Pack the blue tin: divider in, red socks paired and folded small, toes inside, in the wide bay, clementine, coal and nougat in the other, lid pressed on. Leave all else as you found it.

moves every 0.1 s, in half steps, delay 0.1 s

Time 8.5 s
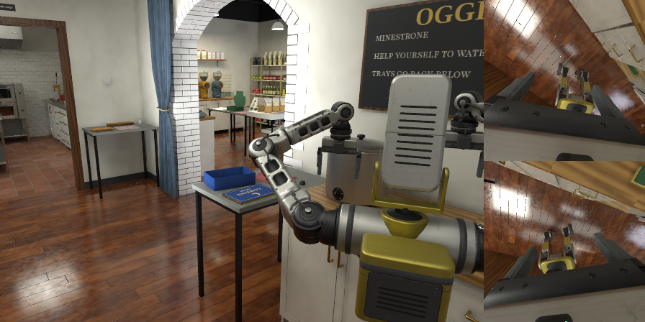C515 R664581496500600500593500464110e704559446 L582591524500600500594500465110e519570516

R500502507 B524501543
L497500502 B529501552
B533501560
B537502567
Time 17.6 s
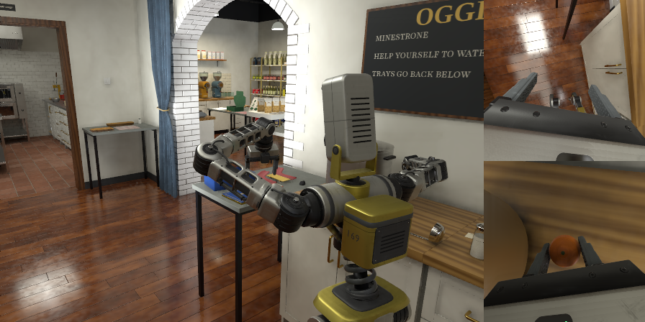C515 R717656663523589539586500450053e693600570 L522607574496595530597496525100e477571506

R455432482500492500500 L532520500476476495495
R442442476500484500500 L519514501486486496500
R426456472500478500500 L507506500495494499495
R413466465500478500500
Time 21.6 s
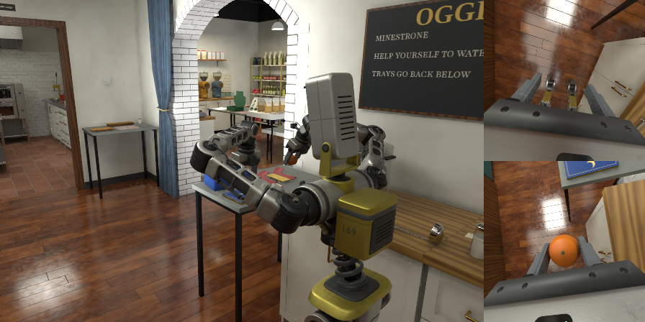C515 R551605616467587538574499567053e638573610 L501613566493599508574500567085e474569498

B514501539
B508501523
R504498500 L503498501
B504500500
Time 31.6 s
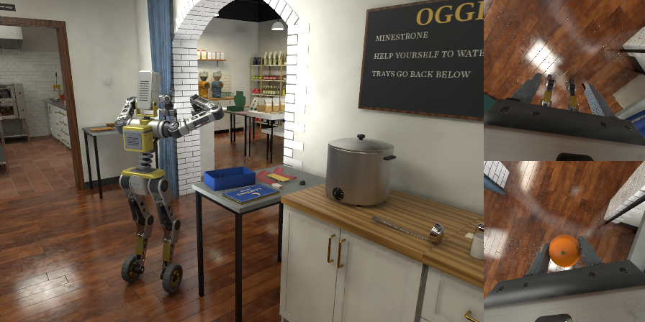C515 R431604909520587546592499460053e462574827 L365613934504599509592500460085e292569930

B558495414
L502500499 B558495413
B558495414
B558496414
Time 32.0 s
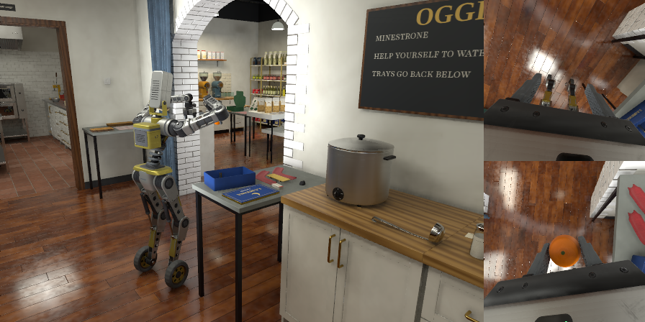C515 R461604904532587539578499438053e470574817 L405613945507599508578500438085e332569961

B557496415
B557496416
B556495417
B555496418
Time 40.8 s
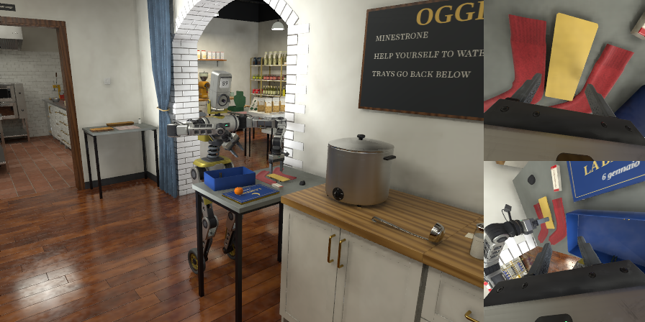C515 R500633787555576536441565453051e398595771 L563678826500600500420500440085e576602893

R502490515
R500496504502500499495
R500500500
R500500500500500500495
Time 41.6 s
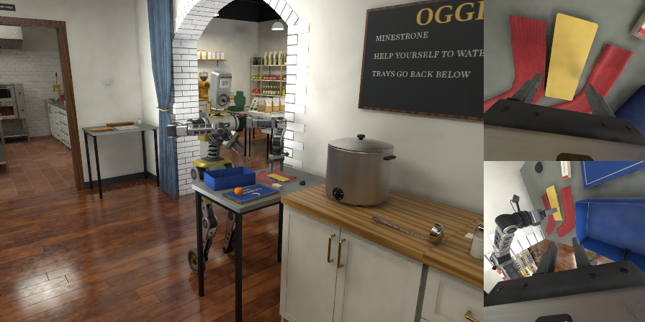C515 R500630791556571542444570457031e397596771 L563678826500600500420500440082e576602893

L502538499
L502534499
L499524498
L500518500499500498503
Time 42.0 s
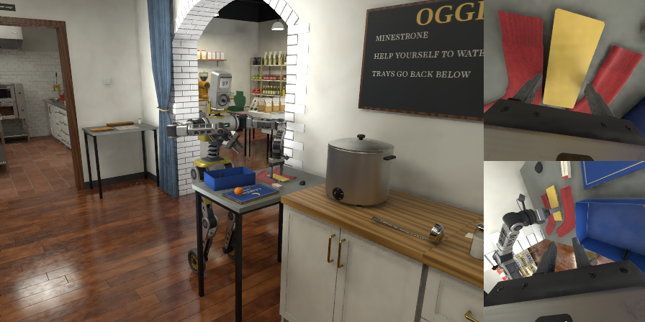C515 R500630791556571542444570457031e397596771 L563685825499600500420499440082e576605892

L502512499
L502506499500500500493
L499502498500500500493
L499500498500500500493
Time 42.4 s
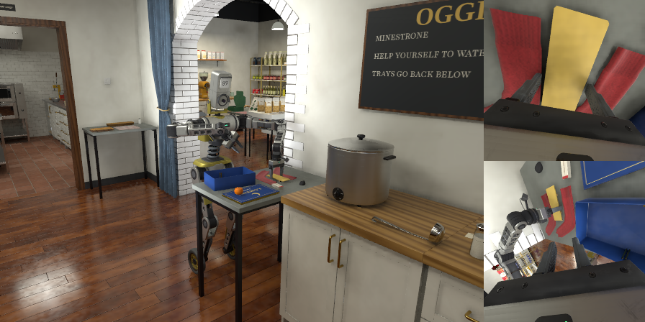C515 R500630791556571542444570457031e397596771 L563688825500600499420500440076e576607892

L500500500500500500493
hold
L500500500500500500493
hold
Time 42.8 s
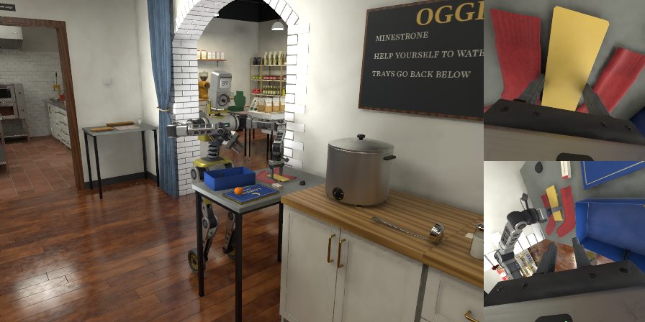C515 R500630791556571542444570457031e397596771 L563688825500600499420500440072e576607891

hold
L500494500
L498458501
Re500502500 L498422501e505458513
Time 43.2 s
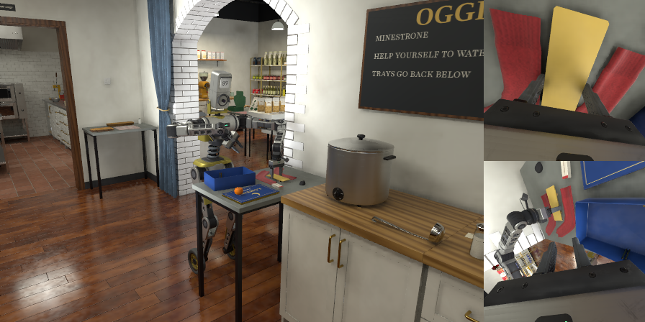C515 R500630791556571542444570457031e397596771 L563688825500600500420500440071e576607891

L497408499
L493412495
L479422491499500505500
L460432486493500511500
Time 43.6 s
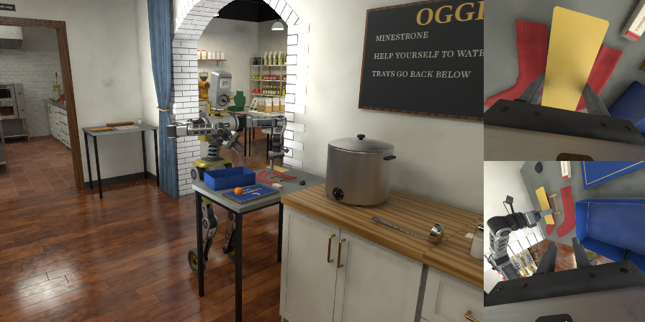C515 R500630791556571542444570457031e397596771 L562670825500600499420500440071e576598894

L439446478486500520500
L420456470481500527500e500494504
Re500494500 L409466467477500532500e499502503
L402468467475500533500e501510502
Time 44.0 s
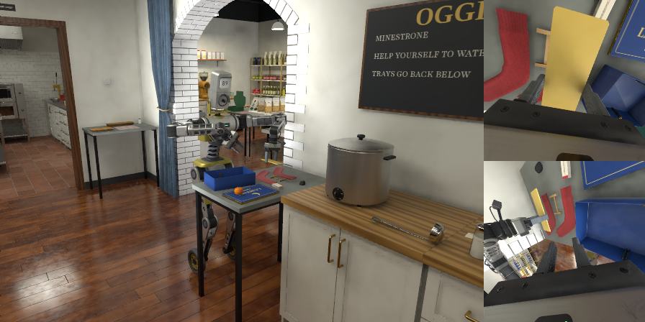C515 R500630791556571542443570457031e397596771 L550657820487599490421483441071e576595895

L399472466477500532500e500512496
L397474463477500532500
L396472461475500533500
L398470464477500532500
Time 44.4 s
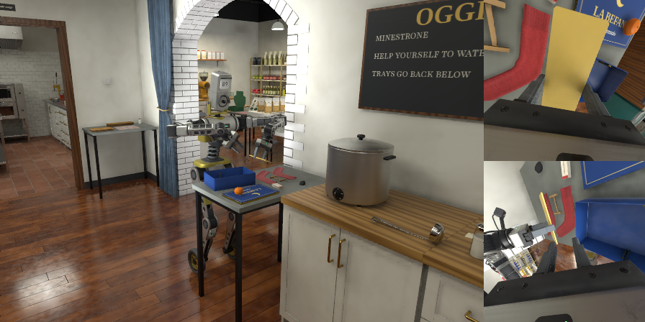C515 R500630791556571542443570457031e397596771 L528651812464589473429455446071e576598893

L409472467479500528500
L424476473482500524500
L447484480487500517500
L470490488492500509500
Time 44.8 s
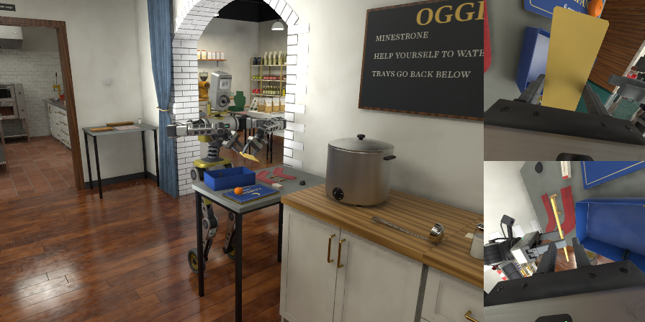C515 R500630791556571542444570457031e397596771 L508645805447575460441434455071e575602889

L487496494496500505500
hold
hold
hold
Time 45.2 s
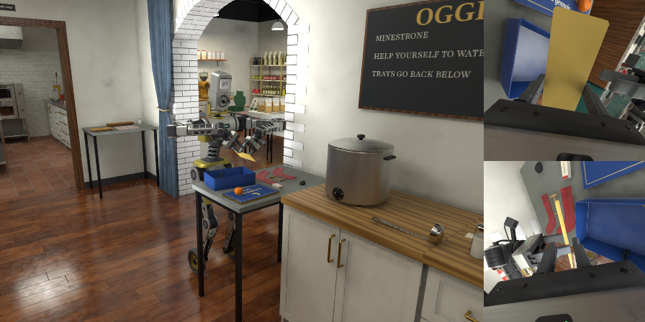C515 R500630791556571542444570457031e397596771 L504644803444571457444429458071e575604887

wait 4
R511516507
R521530516
R525536520
R525532520502498499500
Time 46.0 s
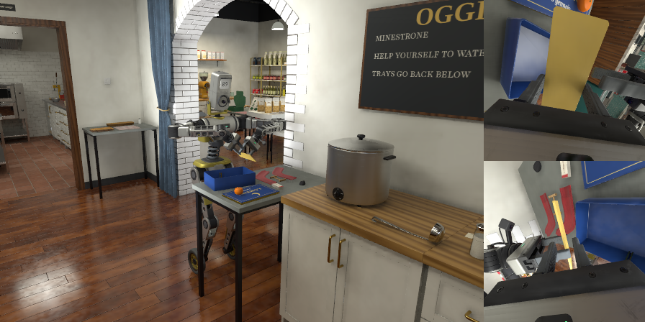C515 R503635793556571542443570457031e399597770 L504644803444571457444429457071e575604887

R522530517
R520524514
R513518511
R507510505
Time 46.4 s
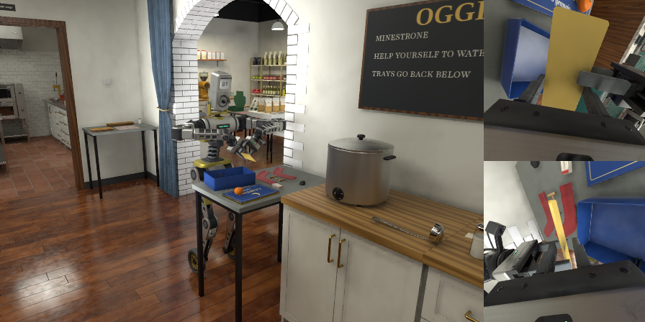C515 R508641797556571543444571457031e404599769 L504644803444571457444429458071e575604887

R504504502
hold
R500500500
R500500500500500500469
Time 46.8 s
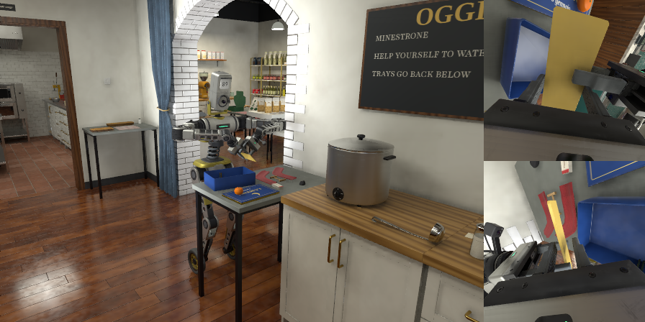C515 R509641797556570543444571457031e406600769 L504644803444571457444429458071e575604887

hold
hold
hold
hold
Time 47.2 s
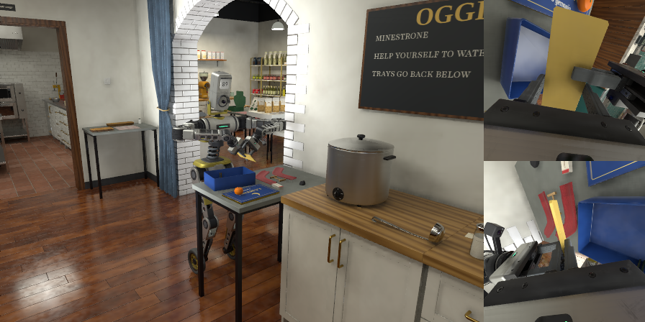C515 R509641797556570543444571457003e406600769 L504644803444571457443429457071e575604887

hold
L503500501500500500490
hold
L501500502500500500519
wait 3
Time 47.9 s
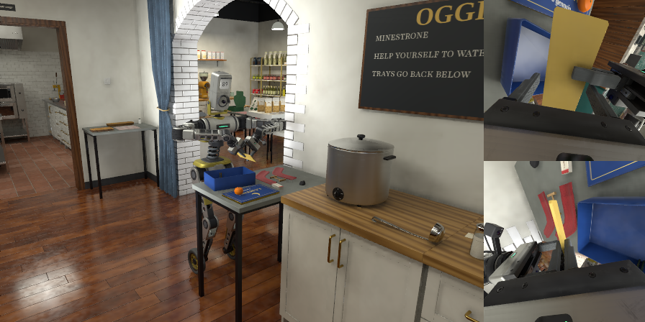C515 R509642797556571543444571457003e406600769 L504644803444571457443429457090e575604887

L511486507
L528462521
L544456528504500495494
L551472524513500483500
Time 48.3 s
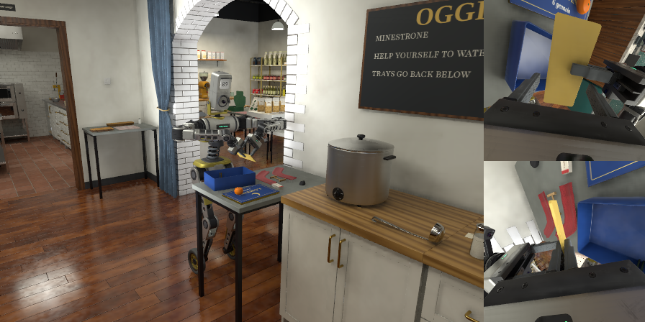C515 R509642797556570543444571457003e406600769 L509639806444571457443430457090e576603891

R481504495494504513500 L558490512522500471490
R445512486480508533500 L564506502531502461500
R422516481472512547500e489440509 L567514500536500454490e476446447
R415518478469514550500 L569514499536500451500e469446439
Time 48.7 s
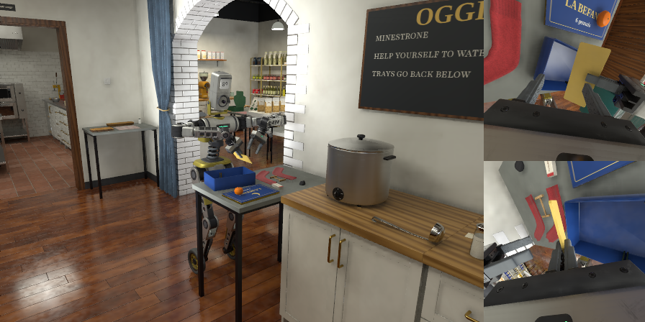C515 R501643795546582534432557453003e404596770 L522637809463589472429454447064e575595890

R415518478468514553500 L563512498534500455493e468454445
R415518478468512553500 L553510499528500461500
R424520481472510547500 L539506500521500469500
R441524486477508536500 L527502498514500480500
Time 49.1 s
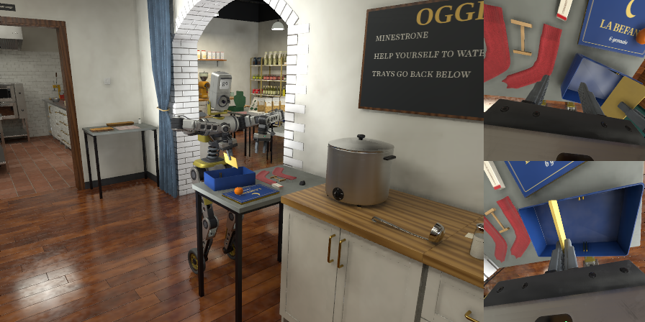C515 R483647790513599509414516452003e405585771 L534640809493600495421491440057e569585879

R464530491486506524500 L513502499508500491500
R484532496
R495528499 L502500499499500498503
R500520500
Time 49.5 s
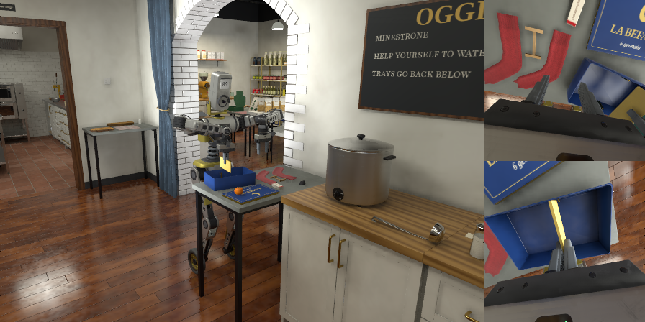C515 R476654789499600500411499455003e408583771 L537640809499600500420499440058e566584875

R501510502 L500500500500500500495
R500504500
hold
hold
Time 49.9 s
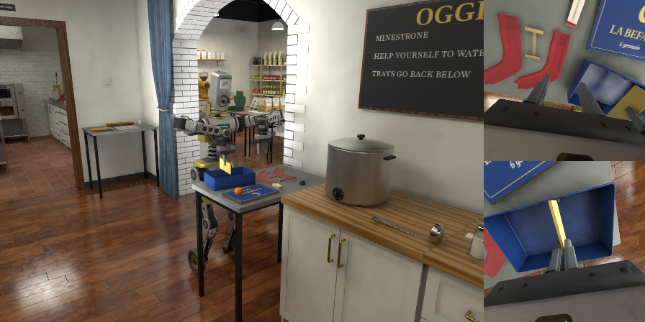C515 R476656789499600500411500455003e408585771 L537640809499600500420499440055e566583875

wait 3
R502502499
R502506499
R501510497500498500500
R501512497
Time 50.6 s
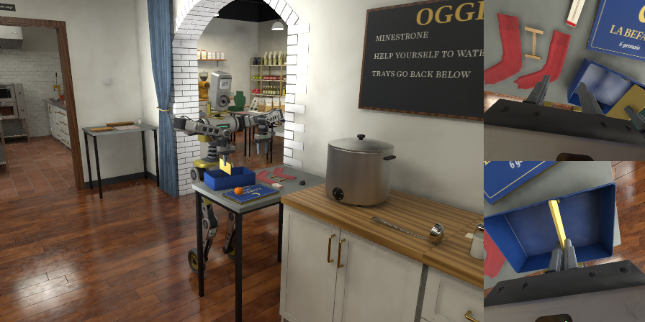C515 R476656788500600500411500455003e408585771 L537640809499600500420499440055e566583875

R500512500
R500512500
R500510500
R500510500
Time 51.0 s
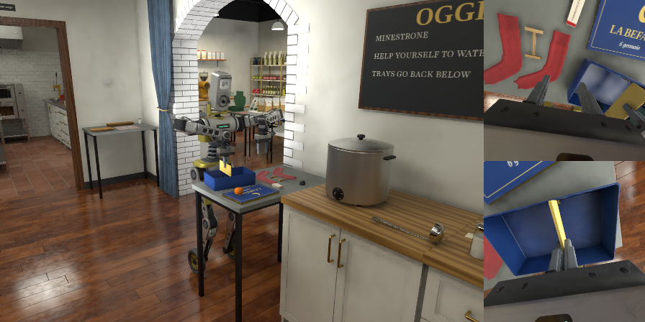C515 R477659788500600500411500454003e409586771 L537640809499600500420499440055e566583875

R501510502e504496500
R501512502
R500512500
R499512498
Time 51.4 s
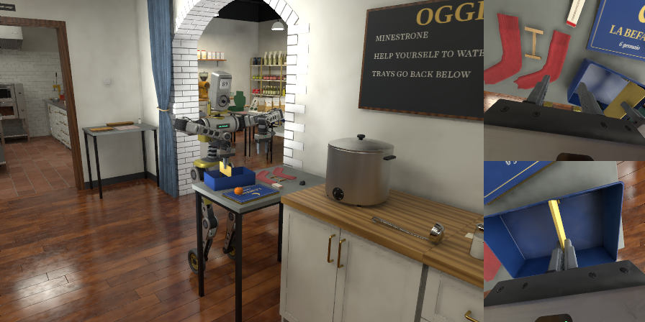C515 R477662788500600500411500454003e410586770 L537640809499600500420499440055e566583875

R499510498
R500510500
R500512500
R500512500
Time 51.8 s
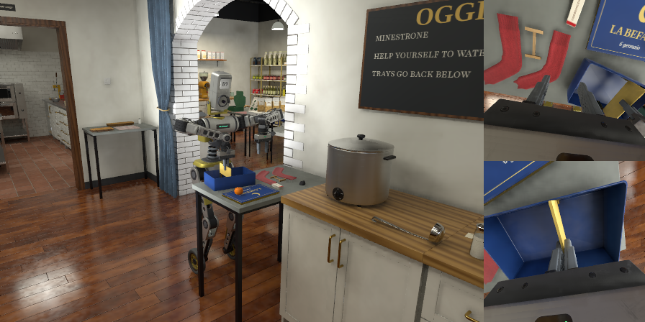C515 R477664788500600500411500454003e410588770 L537640809499600500420499440055e566583875

R498510501
R497510499
R499510498
R500510500
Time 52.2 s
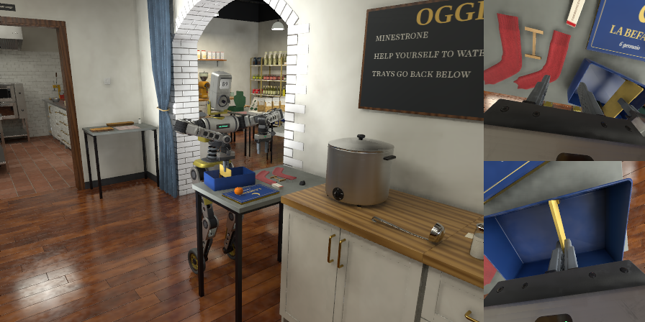C515 R476666788500600500411500454003e410589770 L537640809499600500420499440055e566583875

R500510500
R500510500
R500512500
R499512498
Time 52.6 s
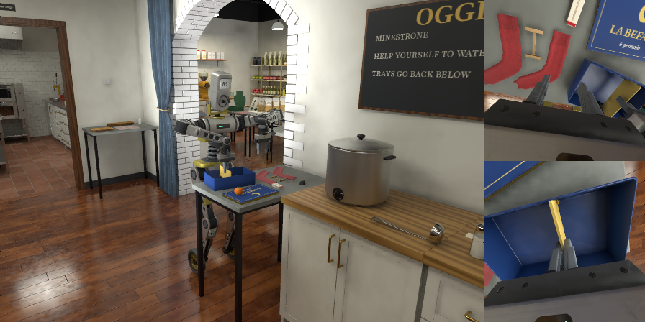C515 R476669788500600500411500454003e411590770 L537640809499600500420499440055e566583875

R499512498
R500510500
R500510500
R500510500
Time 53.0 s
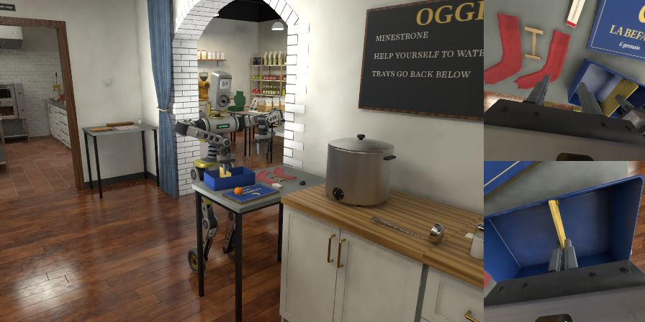C515 R476671788500600500411500454003e411591769 L537640809499600500420499440055e566583875

R500510500
R500512500
R500512500
R500512500
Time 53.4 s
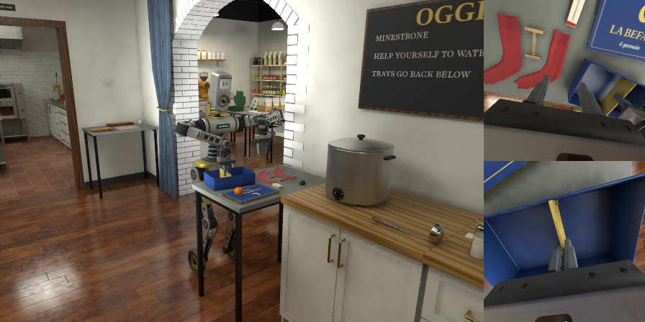C515 R476674788500600500411500454003e412592769 L537640809499600500420499440055e566583875

R500512500
R501512502
R501510502
R500510500
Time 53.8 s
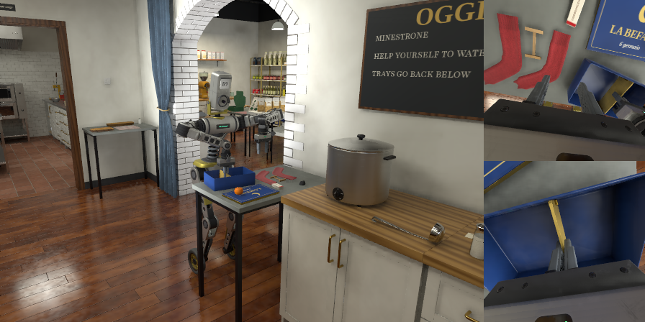C515 R477676788500600500411500454003e413594769 L537640809499600500420499440055e566583875

R499512498
R500512500
R500510500
R500510500500500500500
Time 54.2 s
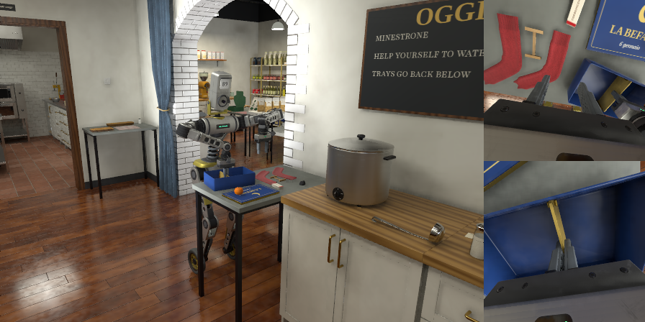C515 R477678788500600500411500454003e413595769 L537640809499600500420499440055e566583875

R500500500
hold
hold
hold
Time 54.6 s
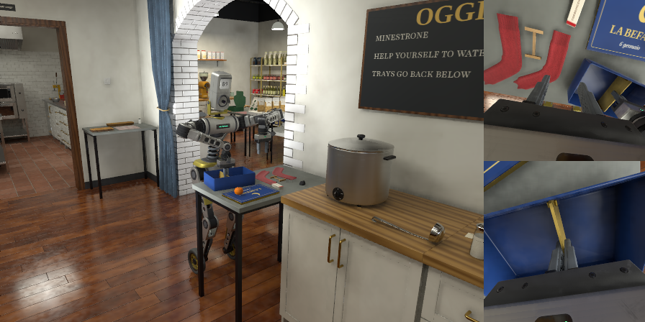C515 R477678788500600500411500454003e413595769 L537640809499600500420499440055e566583875

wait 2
R500500500500500500514
R500500500500500500509
R500500500500500500508
hold
